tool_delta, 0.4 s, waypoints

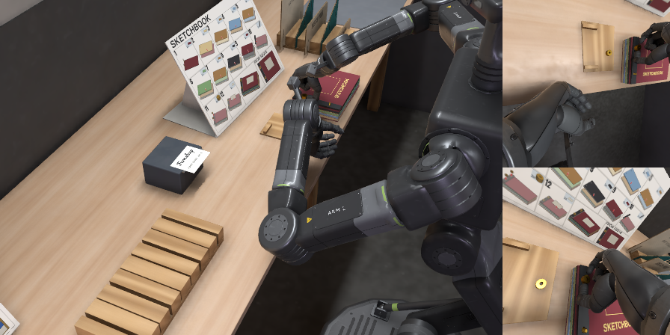R 157 972 1421, -1 100 0, -70 0 72, 12, tips 18 28 106, 17 66 108, 7 43 73, -10 41 64, -22 40 56. L 216 927 1185, 83 38 41, 51 -82 -25, 18, tips 15 -30 125, 21 -64 126, 4 -63 126, -12 -64 122, -27 -66 109. Base. Camera 1016, 0 66 75, 100 0 0

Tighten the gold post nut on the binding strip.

R500501489501500437501t500500500i500501500m500500501r500499502l501500503 L500500500500500500499t500500500i500500500m500499500r500499500l500500500 B500500500
